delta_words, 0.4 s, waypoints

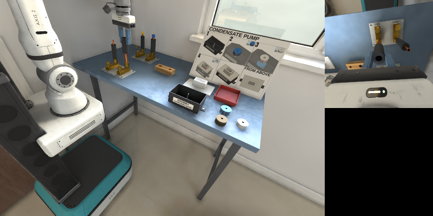R -176 247 818, 0 100 0, -84 0 55, 32. Camera 1222, 6 64 76, 100 -9 0

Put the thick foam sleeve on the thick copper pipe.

R down 10 tipaway 0 close 2
